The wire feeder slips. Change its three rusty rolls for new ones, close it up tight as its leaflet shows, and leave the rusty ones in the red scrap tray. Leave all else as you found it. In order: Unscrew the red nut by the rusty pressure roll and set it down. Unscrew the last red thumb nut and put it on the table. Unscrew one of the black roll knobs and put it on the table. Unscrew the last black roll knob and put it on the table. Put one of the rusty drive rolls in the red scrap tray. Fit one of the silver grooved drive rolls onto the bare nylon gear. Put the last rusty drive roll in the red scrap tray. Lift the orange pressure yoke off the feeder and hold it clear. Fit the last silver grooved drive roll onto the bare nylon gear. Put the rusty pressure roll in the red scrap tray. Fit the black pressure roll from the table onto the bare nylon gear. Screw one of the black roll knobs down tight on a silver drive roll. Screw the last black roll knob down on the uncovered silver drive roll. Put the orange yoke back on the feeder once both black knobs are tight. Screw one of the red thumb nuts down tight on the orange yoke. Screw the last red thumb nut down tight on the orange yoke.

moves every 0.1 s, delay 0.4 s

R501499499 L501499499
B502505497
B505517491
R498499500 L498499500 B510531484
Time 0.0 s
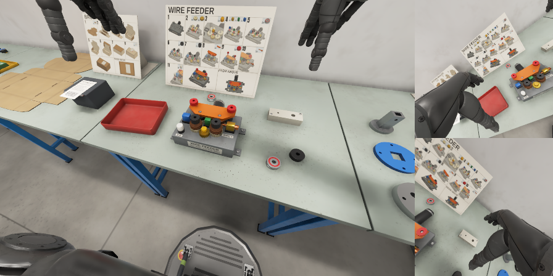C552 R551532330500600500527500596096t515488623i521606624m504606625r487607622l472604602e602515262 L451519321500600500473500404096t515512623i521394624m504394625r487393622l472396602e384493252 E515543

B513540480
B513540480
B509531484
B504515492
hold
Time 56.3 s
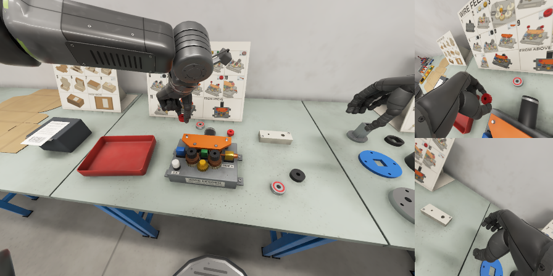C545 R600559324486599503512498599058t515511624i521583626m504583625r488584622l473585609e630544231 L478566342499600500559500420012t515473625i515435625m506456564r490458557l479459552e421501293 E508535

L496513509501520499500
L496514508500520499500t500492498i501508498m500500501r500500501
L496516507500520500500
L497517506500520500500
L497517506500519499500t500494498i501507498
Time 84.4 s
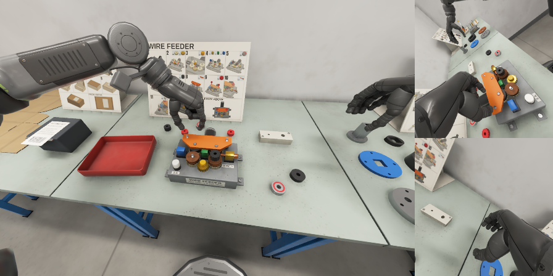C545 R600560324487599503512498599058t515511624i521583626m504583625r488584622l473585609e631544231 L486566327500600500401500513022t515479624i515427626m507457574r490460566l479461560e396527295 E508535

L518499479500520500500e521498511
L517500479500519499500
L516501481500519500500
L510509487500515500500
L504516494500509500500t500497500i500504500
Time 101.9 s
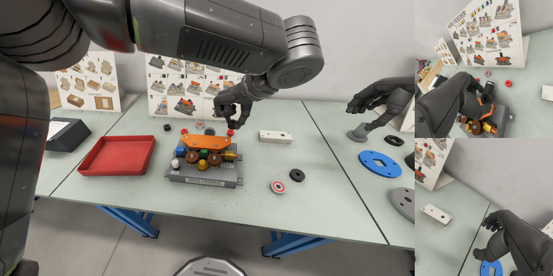C545 R600559324487599503512498599058t515511624i521583626m504583625r488584622l473585609e630544231 L516565331499600500557500418011t515472624i515437626m507455563r490457556l478458551e456498291 E508535

L516516526500521499500e502521513
L516517525501520499500e504519511
L516519524501520499500
L515520523501521499500
L512524519500521499500
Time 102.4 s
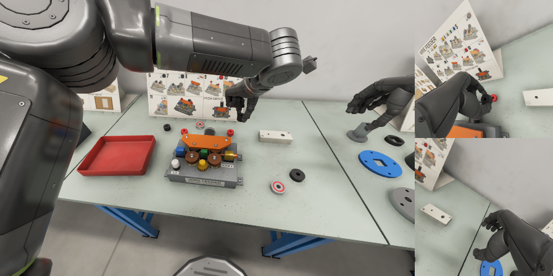C545 R600559324487599503512498599058t515511624i521583626m504583625r488584622l473585609e630544231 L526570345499600499524500403011t515472624i515437625m507455563r490457556l478458551e457507298 E508535

L508526513500519499500t502485496i502516495
L504528506501516499500
L501526501501512499500
L499519499
L498511499t502488497i502512496
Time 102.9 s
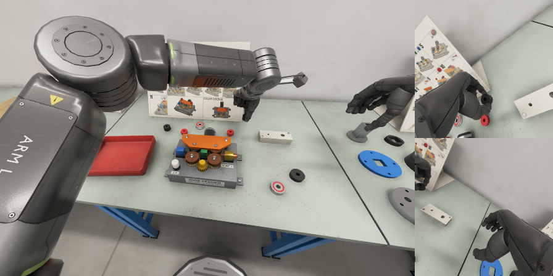C545 R600559324487599503512498599058t515511624i521583626m504583625r488584622l473585609e630544231 L534580357499600499489499401011t514472624i515437625m507455563r490457556l478458551e458519304 E508535

L499504499t501496499i501504499
L499501499500500500500t500501500i500499500e503499499
Li500499500
Lt500502500i500498500
Lt500502500i500498500
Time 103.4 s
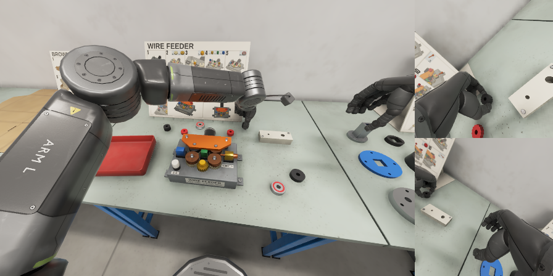C545 R600559324487599503512498599058t515511624i521583626m504583625r488584622l473585609e630544231 L536592359500600500472500404011t515472624i515437626m507455563r490457556l478458551e455526308 E508535

Lt500506500i500493500m500500502r500501501l500501501
Lm500501505r500501502
Lt500503500m500500506r500502506l501502505
Lm500500506r500501504l500501504
Lm500500506r500503504l501501506
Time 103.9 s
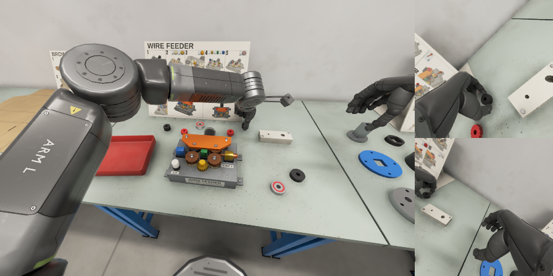C545 R600559324487599503512498599058t515511624i521583626m504583625r488584622l473585609e630544231 L536592359500600500472500404015t515475624i515434626m507455563r490457556l478458551e456525307 E508535

Lr500502503
Lm500501503r500501503l501501504
Lr500500502l500500502
Lr500500502l500500501
Lr500499502
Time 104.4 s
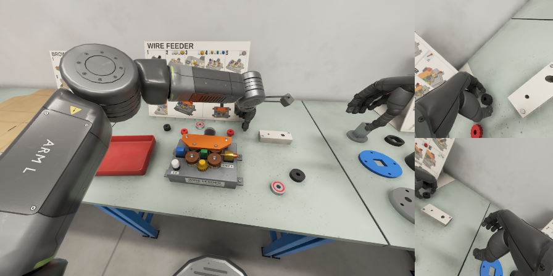C545 R600559324487599503512498599058t515511624i521583626m504583625r488584622l473585609e630544231 L536592359500600500472500404022t515479624i515428626m507456572r490460562l478460557e456525307 E508535

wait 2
L499487499500504500500
L499476498500508500500t500502500i500498499
L496469496500513499500t500505500i500495499
L493471491500517500500i500495500
L488473485500520500500
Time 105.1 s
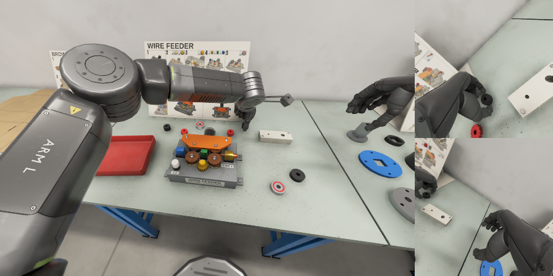C545 R600559324487599503512498599058t515511624i521583626m504583625r488584622l473585609e630544231 L536592359500600500471500404022t515479624i515428626m507457574r490460566l479461559e456525307 E508535

L486478479500520500500e471491498
L484480476500520499500e468492497
L483480474500521500500
L483482474499521500500
L482484474499520500500
